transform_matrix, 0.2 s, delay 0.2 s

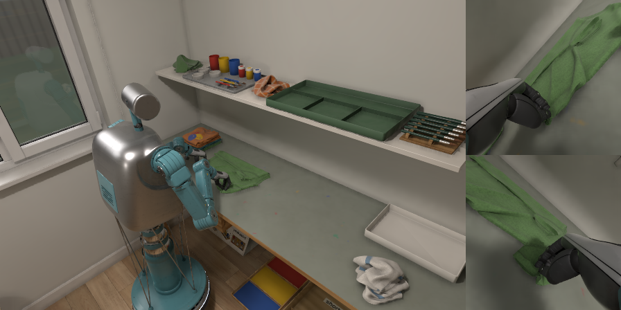R 395 -127 815, 0 0 -100, 98 -21 0, 0, tips 11 49 119, 22 51 123, 4 58 124. L 456 138 815, 4 0 -100, -98 17 -4, 0, tips 17 -46 121, 21 -55 125, 4 -50 123. Base. Camera -426 -1248 1875, 54 66 -52, 74 -67 -9
right matrix: 0.207 0.978 0.004 0.395 0.978 -0.207 0.000 -0.127 0.001 0.004 -1.000 0.815; gripper: 0.000; thumb: 0.011 0.049 0.119; index: 0.022 0.051 0.123; middle: 0.004 0.058 0.124
left matrix: -0.172 -0.984 0.044 0.456 -0.985 0.172 -0.005 0.138 -0.003 -0.044 -0.999 0.815; gripper: 0.000; thumb: 0.017 -0.046 0.121; index: 0.021 -0.055 0.125; middle: 0.004 -0.050 0.123
base: 0.000 0.000 0.000

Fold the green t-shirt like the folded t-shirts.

right matrix: 0.198 0.980 0.004 0.394 0.980 -0.198 0.000 -0.130 0.001 0.004 -1.000 0.816; thumb: 0.020 0.074 0.104; index: 0.019 0.032 0.112; middle: 0.005 0.045 0.118
left matrix: -0.172 -0.985 0.025 0.452 -0.985 0.172 -0.003 0.142 -0.001 -0.025 -1.000 0.815; thumb: 0.021 -0.077 0.102; index: 0.019 -0.028 0.111; middle: 0.005 -0.041 0.119
